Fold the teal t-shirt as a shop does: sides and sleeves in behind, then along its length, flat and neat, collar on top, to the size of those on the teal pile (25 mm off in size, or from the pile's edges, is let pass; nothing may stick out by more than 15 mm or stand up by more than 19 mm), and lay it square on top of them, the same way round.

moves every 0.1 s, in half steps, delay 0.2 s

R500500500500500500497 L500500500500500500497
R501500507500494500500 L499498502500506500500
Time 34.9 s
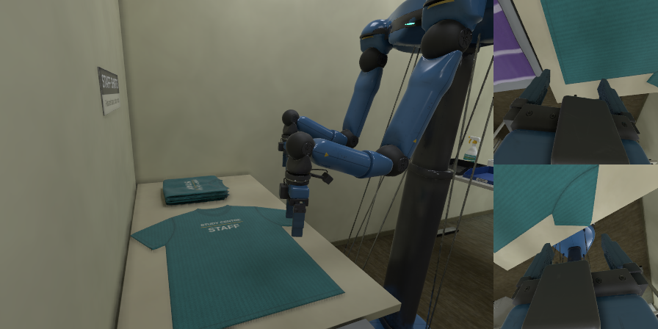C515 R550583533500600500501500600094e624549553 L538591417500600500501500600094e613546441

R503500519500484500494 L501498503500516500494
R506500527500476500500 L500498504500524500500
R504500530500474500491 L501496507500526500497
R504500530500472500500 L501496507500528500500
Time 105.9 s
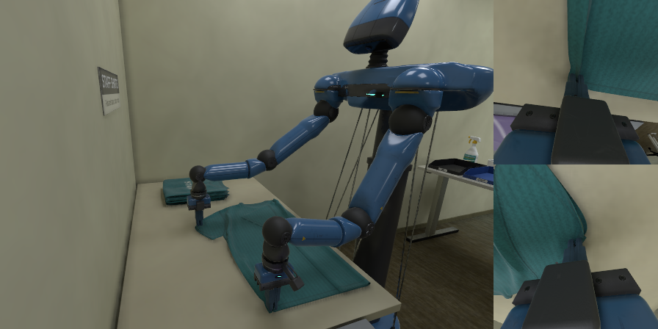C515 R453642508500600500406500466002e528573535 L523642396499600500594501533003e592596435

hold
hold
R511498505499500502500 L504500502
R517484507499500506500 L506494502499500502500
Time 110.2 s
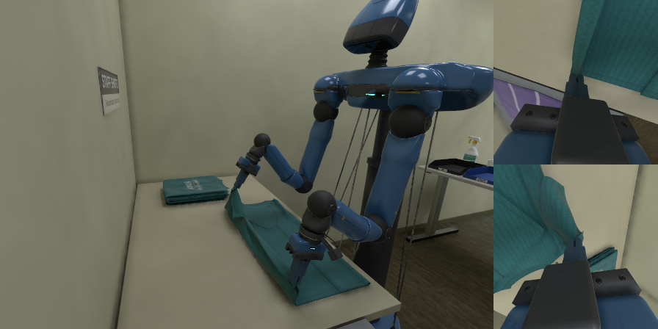C515 R494602522453587483418450471002e576606552 L538625402474596490590528532003e613606445

R536518513499500502500 L515502505498500506500
R536518513498500504500 L515502505498500506500
R537520514 L517502505497500507500
R539520515501500503500 L519502506497500507500
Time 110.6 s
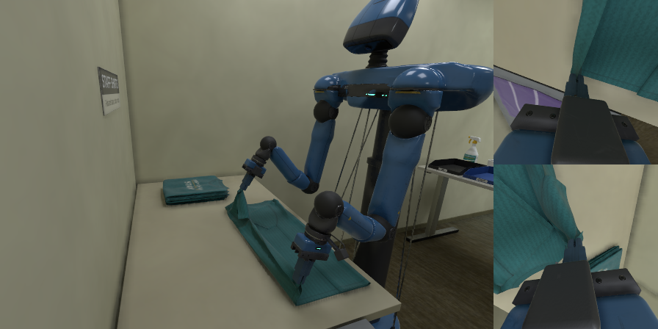C515 R501605525452586483419449471002e585608555 L541625403470595490589532532003e618607448

R542524514 L517504505497500507500
R545528513499500502500 L517506507498500506500
R542530514498500504500 L518508508498500506500
R541530516 L519512506498500506500
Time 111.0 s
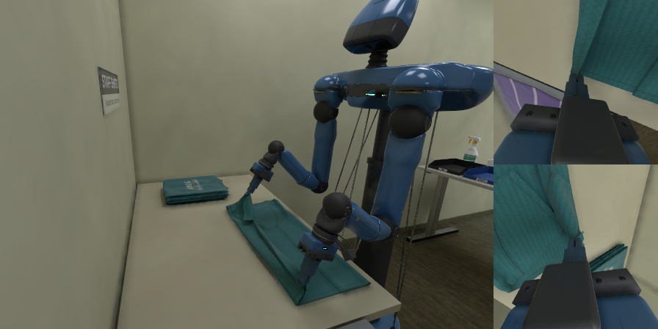C515 R509610528450585483420447471002e599609560 L545626404465593487587537531003e624608452

R541532516499500502500 L517516505499500506500
R539534515 L517516505499500506500
R538536512499500502500 L516516503498500506500
R536536511498500504500 L514516504498500506500
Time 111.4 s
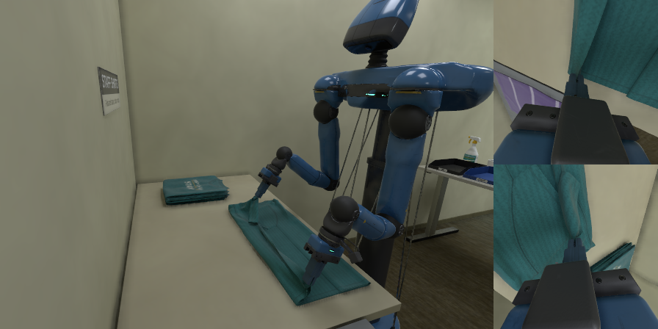C515 R519617532449584482421446471002e615606565 L549629405461591486586541531003e631609456

R536536513 L513516506
R534534513 L511514505499500502500
R530532511 L511516505499500502500
R528530510 L509518504499500502500
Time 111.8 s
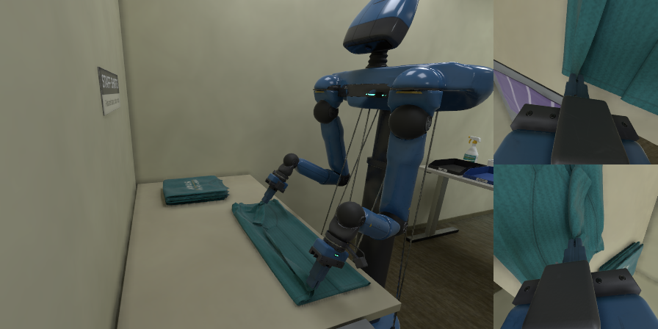C515 R527625534448583481422444472002e630601571 L552632406458589485584545530003e636608460

R526528509 L510516502499500502500
R523526508 L508512501
R518524508 L506512502
R517520507 L505510504499500502500
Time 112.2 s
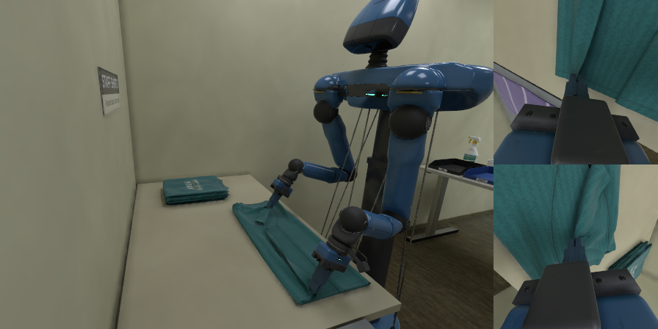C515 R534632537448583481422444472002e639596574 L554636407456589485584546530003e640608463

R511512505 L504506502
hold
L500500500
hold
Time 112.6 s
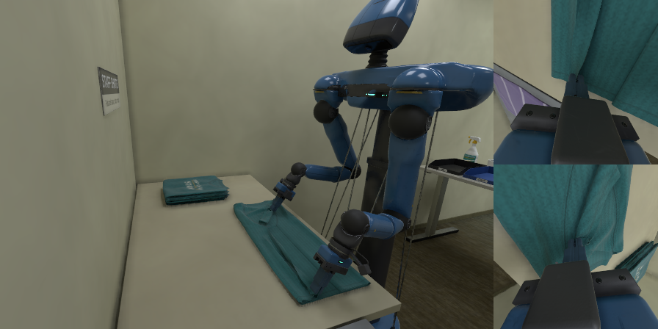C515 R537636538448583481422444472002e643594575 L555638408455588484583547530003e642608465

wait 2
R498498499500500500514 L498498499500500500508
R496496498500500500520 L494496498500500500519
R493494497 L493496497
R493494497 L493496497
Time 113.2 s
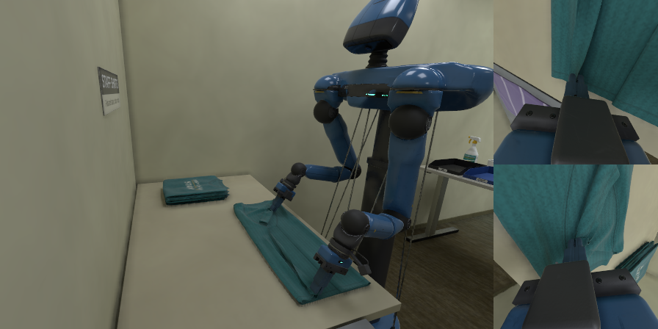C515 R537636538448583481422444472002e643594575 L555638408455588485583547530003e641608465

hold
R502500501 L502500501
R512500503 L509500504
R519502506 L517500505
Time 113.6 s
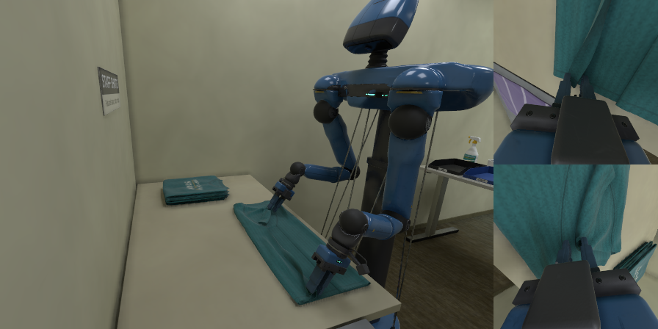C515 R536636538448583481422444472022e642595575 L554637407456588485583547530022e640608464

R523502508 L521502507
R525500509 L522500510
R525500509 L524500510
R525502509 L526500509
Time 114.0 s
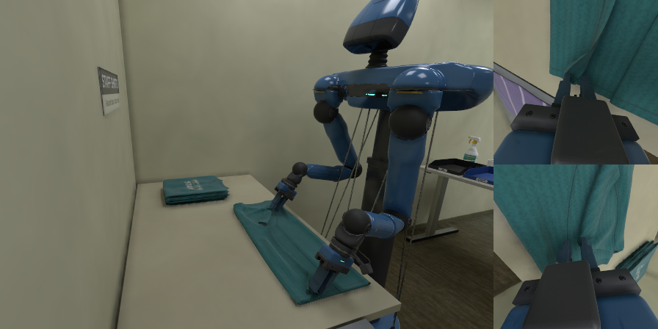C515 R539636539448583481422444472022e645592576 L557638408455588484583547530022e643607466

R523498508 L526500509
R520496509 L522498510
R513498506 L513498506
hold
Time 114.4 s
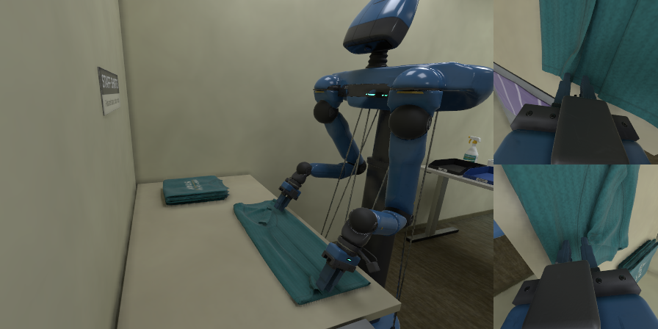C515 R545636541448583481422444472022e651588578 L563638410455588485583547530022e647606470

hold
R500500500 L498500499
hold
hold
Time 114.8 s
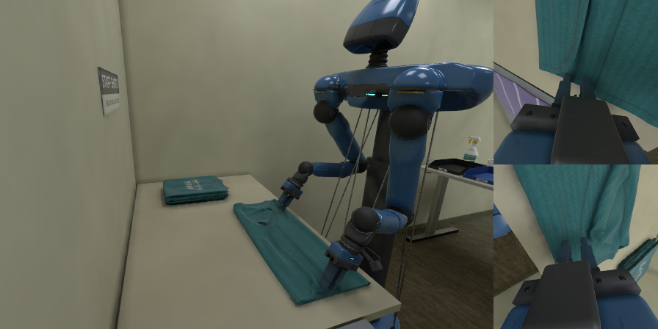C515 R546636541448583481422444472022e653586578 L564638411455588484583547530022e648606472

hold
R502500501
hold
hold
hold
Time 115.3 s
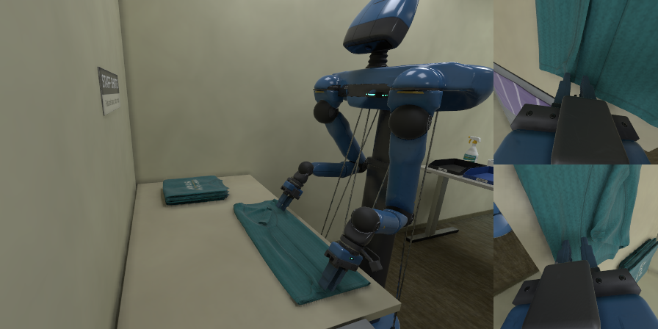C515 R547636541448583481422444472022e653586578 L564638411455588485583547530022e648606472

hold
R500496500 L500496500
R500484500e499484502 L500484500e500486500
R500468500e500466500 L500468500e500468500
R500456500e500458500 L500456500e500458500
R500450500e500458500 L500448500e499460497
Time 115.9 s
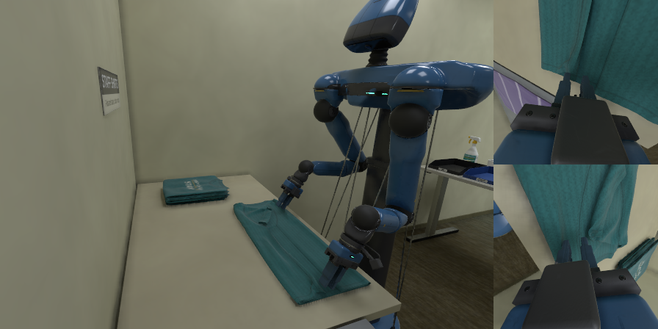C515 R546633541448583481422444472022e653585578 L564635411455588485583547530022e648605472

R500450500e500458500 L500450500e499460497
R500456500e500458500 L500456500e500460500
R500458500e500460500 L500460500e500460500
R500460500e500460500 L500460500e500460500
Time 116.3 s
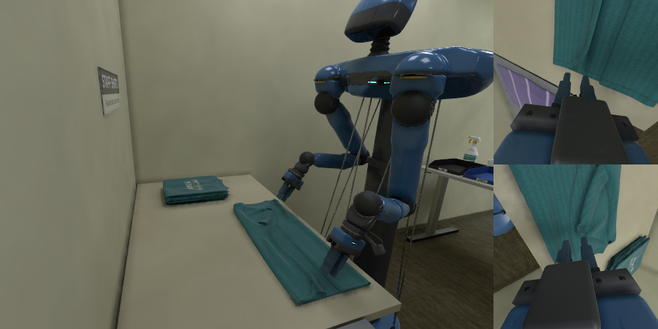C515 R547622541448583481422444472022e653575578 L564624411456588485583547530022e648596471

R500462500e500460500 L500462500e500460500
R500464500e500460500 L500464500e502460501
R500472500e500460500 L500472500e504460502
R500486500e500474500 L500486500e504474502
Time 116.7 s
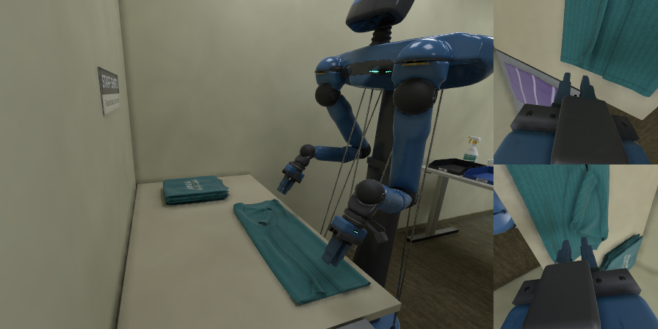C515 R547613541448583481422444472022e653566578 L564615411456588485583547530022e648586471

hold
hold
hold
hold
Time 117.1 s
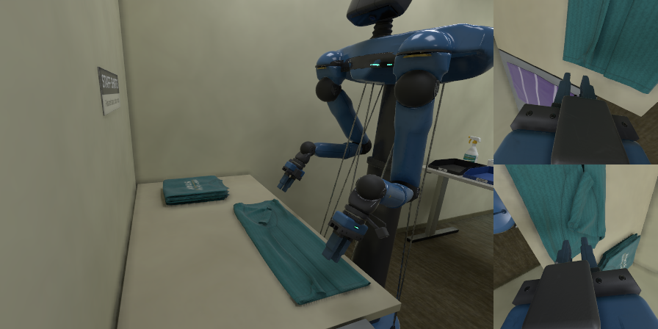C515 R547611541448583481422444472022e653561578 L564613411456588485583547530022e648581472

R494502498496512498503
R488504497493524495506
R485506495494528493500
R483506495494530493500
R485506495492530492503
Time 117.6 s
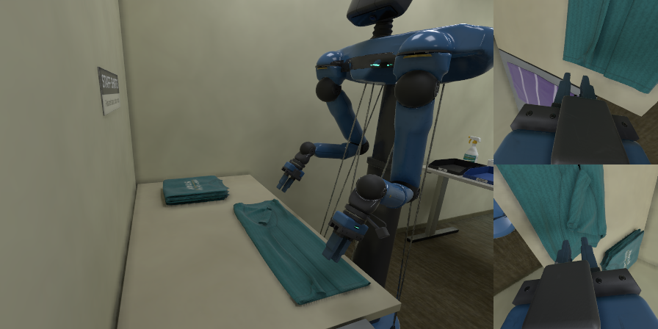C515 R545611541448584484419445480028e650562581 L564613411455588485583547530022e648581472

R486506496492530492506
R486506496492530492500
R485506495492530492503
R485508495492532492500
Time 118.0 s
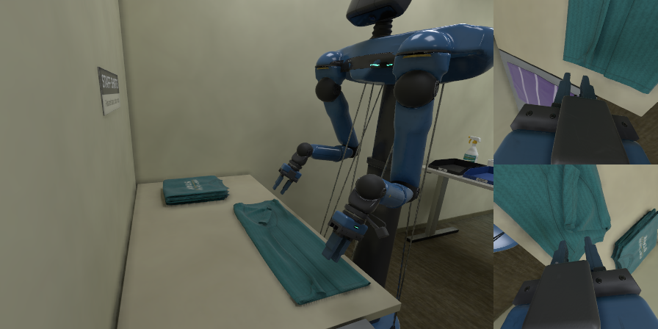C515 R542613540450586491414450503034e641567584 L564613411456588485583547530022e648581472

R485508495492532492503
R483508495492532492500
R485508495492532492504
R485508495492532492500
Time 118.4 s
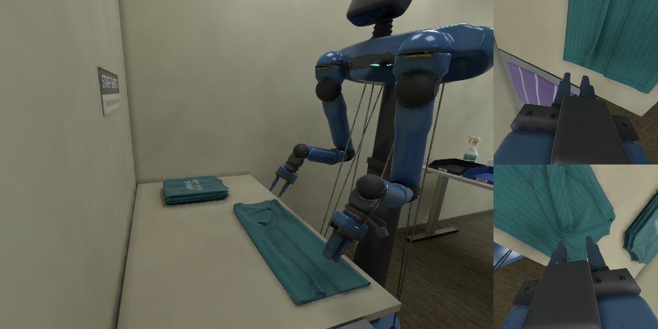C515 R538615539453588498415456527040e634572582 L564612411455588485583547530022e648581472

R485508495492532492503
R486508496492534492500
R487506494492534492503
R485508494492532492500
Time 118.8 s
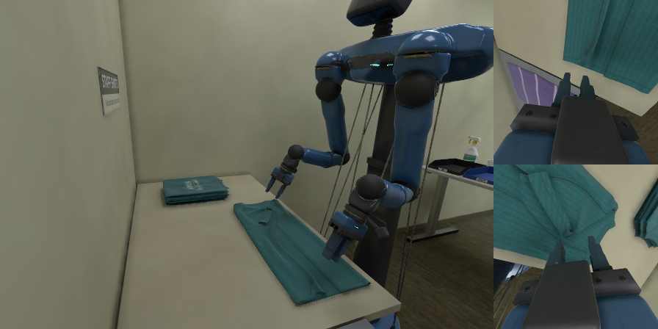C515 R535617538459591504422463550047e626576577 L564612411455588485583547530022e648581472

R483508495492532492503
R483508495491534490500
R485506494491534492504
R485508494492534492500
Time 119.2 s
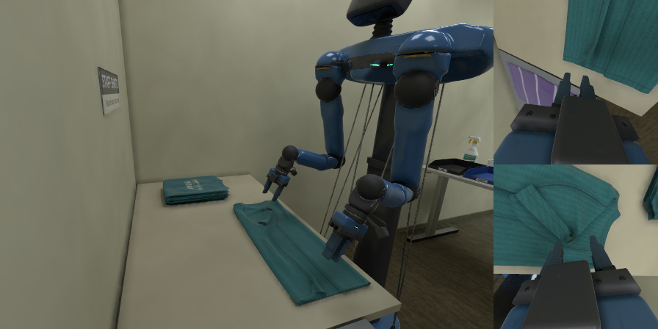C515 R531619537466594508436470571053e619580572 L564612411455588485583547530022e648581472

R486508492492534492503
R486506492492532492500
R487508494492532492503
R485508494492532492500
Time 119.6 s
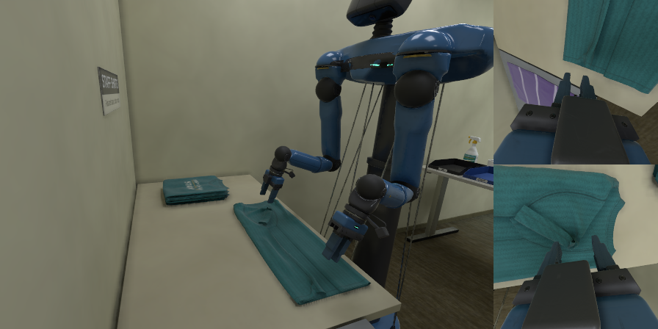C515 R528620535474596510456479587060e611582567 L564612411455588485583547530022e648581472

R483506493492532492504
R485506494492532492500
R486506492492532492503
R487506490491532492500
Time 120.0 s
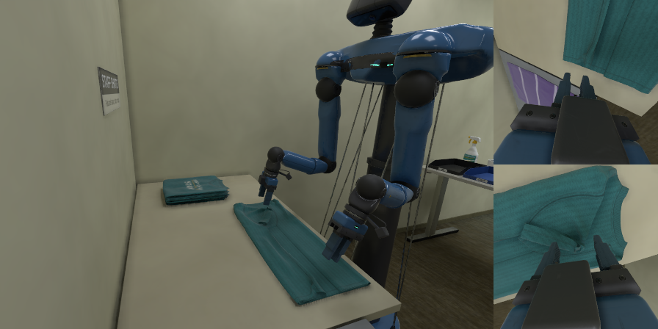C515 R525622534483598509478487597067e604583563 L564612411455588485583547530022e648581472

R486506492492532492500
R485508494492530492500
R485506494492528494505
R486506492493528495500
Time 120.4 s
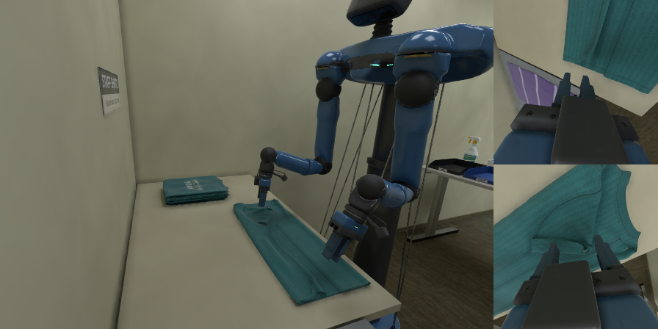C515 R522624532491599507503493600070e598584560 L564612411455588485583547530022e648581472

R486506492494528493503
R488504493492528492500
R491508492493526495500
R494526493497516497500
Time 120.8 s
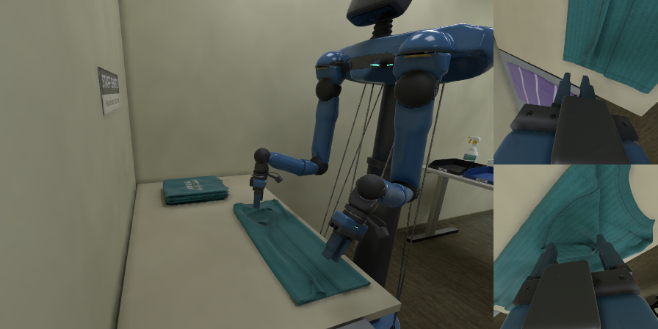C515 R518625530497600503524498597078e593584557 L564612411455588485583547530022e648581472

R496542498
R497540501
R500532500
R502522501
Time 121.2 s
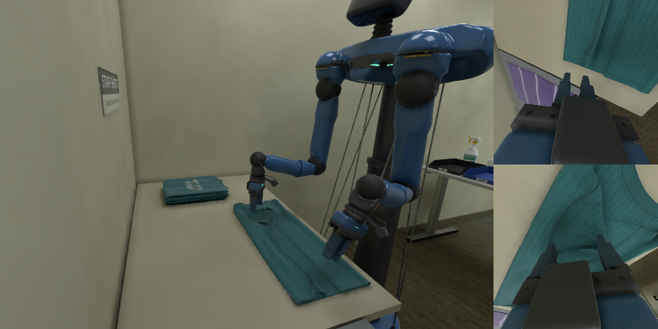C515 R517631529500600500537500593078e591583557 L564612411456588485583547530022e648581472

R502514501499500502500
R500506500
hold
hold
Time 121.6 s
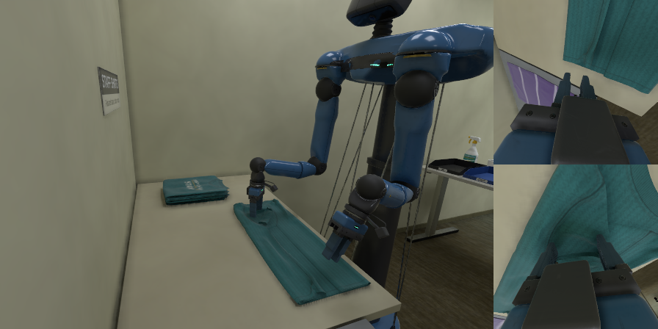C515 R517636529500600500537500593078e591583557 L564612411456588485583547530022e648581472

hold
hold
R509500500
R518500499
R522500499
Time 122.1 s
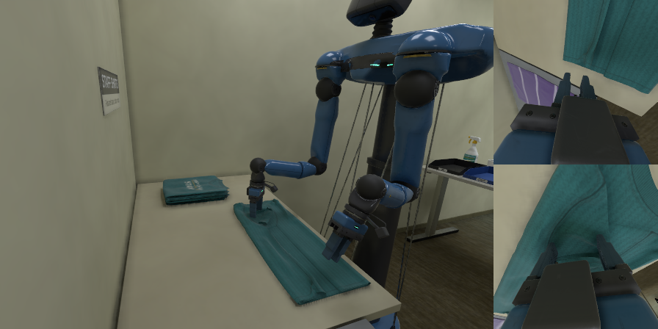C515 R517637529500600500537500593078e592583557 L564612411456588485583547530022e648581472

R525500498
R525500498
R524500500
R524500500
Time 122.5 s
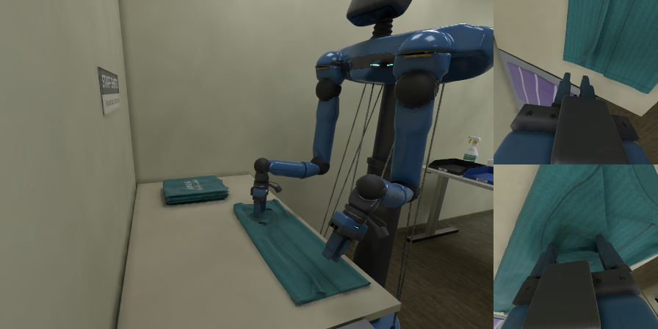C515 R522637529500600500537500593078e595584559 L564612411455588485583547530022e648581472

R527502499
R529502499
R529500499
R527500499
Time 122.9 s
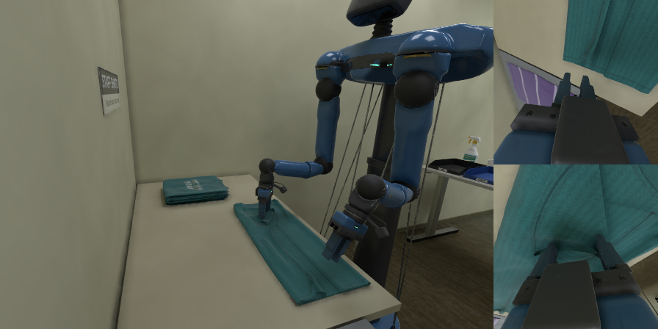C515 R528637528499600500537500593078e600583561 L564612411456588485583547530022e648581472

R527500499
R529500498
R528500497
R525502498
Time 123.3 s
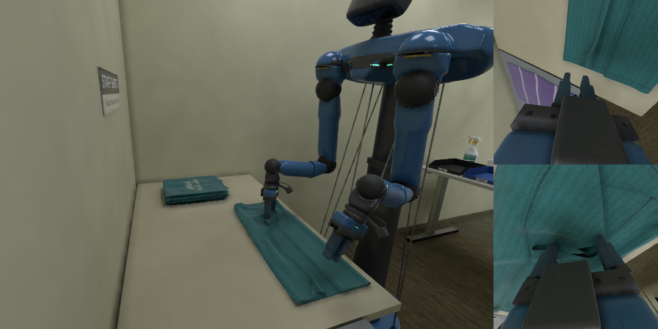C515 R534637528499600500537500593078e605583563 L564612411456588485583547530022e648581472

R522500499
R524500500
R523500497
R520500498
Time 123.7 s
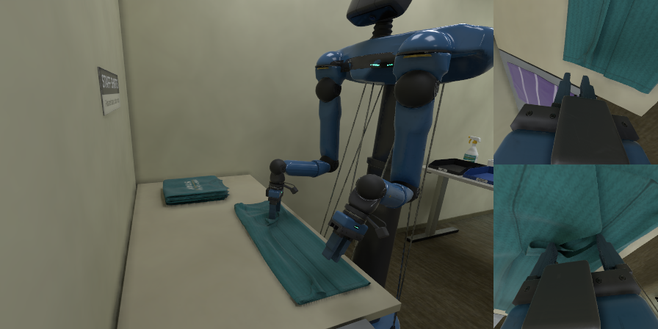C515 R540637528500600500536500593078e609582566 L564612411455588485583547530022e648581472

R518500499
R511500500
hold
hold
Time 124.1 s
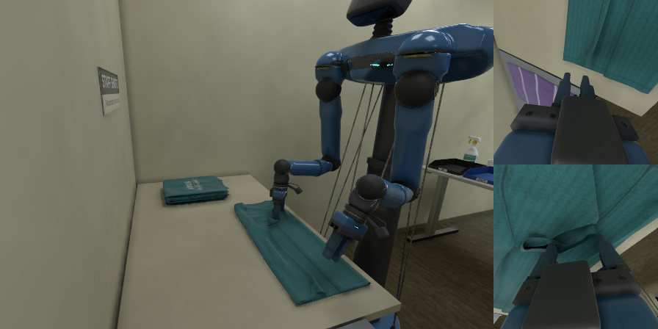C515 R544637527499600500537500593078e612582569 L564612411455588485583547530022e648581472

hold
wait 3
R507500494
R516498487
R521496487
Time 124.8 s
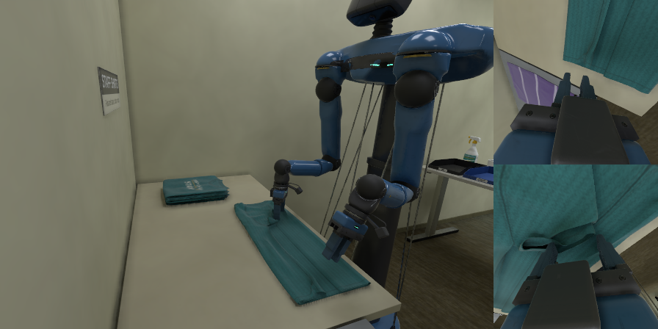C515 R544637527500600500537500593078e612582569 L564612411455588485583547530022e648581472

R521494487
R521492487
R522492485
R521490487
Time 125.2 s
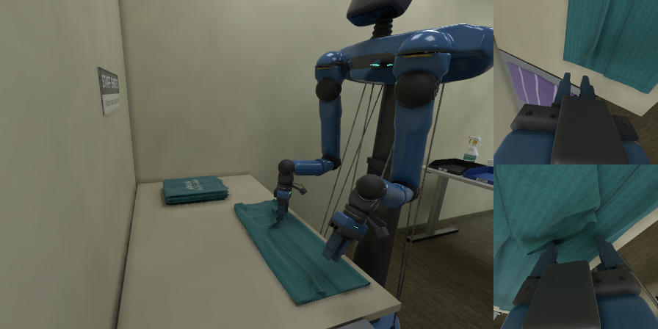C515 R549636524499600500536500593078e613581571 L564612411455588485583547530022e648581472

R520488489
R518484488
R516480489
R514478493
